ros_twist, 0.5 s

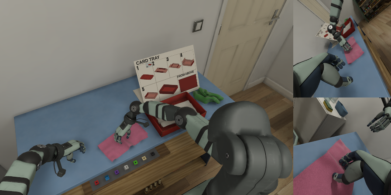R 576 27 13, 0 1 -100, -20 98 1, 33, tips 13 18 104, 18 64 105, 3 64 105, -11 61 103. L 514 258 136, 5 -8 -100, -49 87 -9, 37, tips 13 -14 104, 18 -64 105, 3 -64 105, -11 -64 102. Base. Camera 8 190 911, 63 -33 -71, -46 -89 0

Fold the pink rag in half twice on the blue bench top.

right_twist: {linear: {x: 0.000, y: 0.000, z: 0.000}, angular: {x: 0.00, y: 0.00, z: 0.00}}
right_gripper: {position: 0.000}
right_thumb: {thumb_x: 0.000, thumb_y: 0.017, thumb_z: -0.003}
right_index: {index_x: -0.001, index_y: -0.017, index_z: -0.004}
right_middle: {middle_x: 0.000, middle_y: -0.015, middle_z: -0.002}
right_ring: {ring_x: 0.000, ring_y: -0.012, ring_z: 0.000}
left_twist: {linear: {x: 0.000, y: 0.000, z: 0.000}, angular: {x: 0.00, y: 0.00, z: 0.00}}
left_gripper: {position: 0.037}
left_thumb: {thumb_x: 0.000, thumb_y: 0.000, thumb_z: 0.000}
left_index: {index_x: 0.000, index_y: 0.000, index_z: 0.000}
left_middle: {middle_x: 0.000, middle_y: 0.000, middle_z: 0.000}
left_ring: {ring_x: 0.000, ring_y: 0.000, ring_z: 0.000}
cmd_vel: {linear: {x: 0.000, y: 0.000}, angular: {z: 0.000}}
